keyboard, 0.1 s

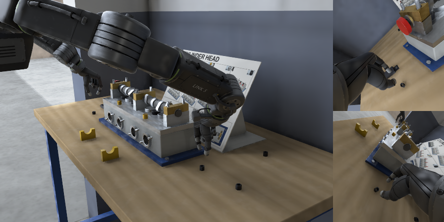R 86 376 850, 0 100 0, -36 0 93, 16, tips 13 19 105, 13 60 105, 5 36 63, -8 33 56, -18 33 50. L -317 345 1391, 1 100 0, -85 1 -52, 11, tips 13 -22 104, 13 -54 104, 6 -37 61, -8 -34 55, -18 -33 50. Base. Camera 442, -1 30 95, 100 3 0

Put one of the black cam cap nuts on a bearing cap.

L> a1 f7 w1 x3 middle -1 0 0
